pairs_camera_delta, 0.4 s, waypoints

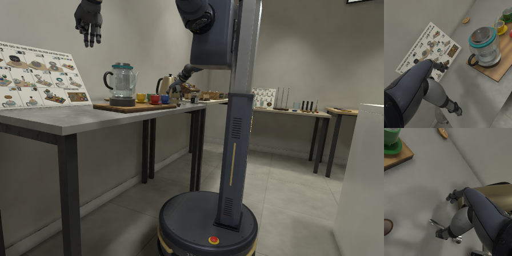R -120 -210 1477, 1 94 35, -93 -13 36, 80, tips 15 -1 124, 24 94 126, 7 94 126, -10 40 66, -21 39 59. L -363 -316 777, -6 98 19, 65 19 -74, 96, tips 15 12 123, 24 -106 124, 7 -106 126, -10 -40 66, -21 -39 60. Base. Camera 931, 7 -98 -19

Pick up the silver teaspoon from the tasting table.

R: position x=+21 y=+7 z=+5 rotation rx=+0.6 ry=+2.0 rz=+0.3 thumb thumb_x=+0 thumb_y=-1 thumb_z=+0 index index_x=+0 index_y=+1 index_z=+0 middle middle_x=+0 middle_y=+0 middle_z=+0 ring ring_x=+0 ring_y=+0 ring_z=+0 little little_x=+0 little_y=+0 little_z=-1 | L: position x=+0 y=+0 z=-1 rotation rx=+0.1 ry=+0.3 rz=+0.5 thumb thumb_x=+0 thumb_y=+0 thumb_z=+0 index index_x=+0 index_y=+0 index_z=+0 middle middle_x=+0 middle_y=+0 middle_z=+0 ring ring_x=+0 ring_y=+0 ring_z=+0 little little_x=+0 little_y=+0 little_z=+0
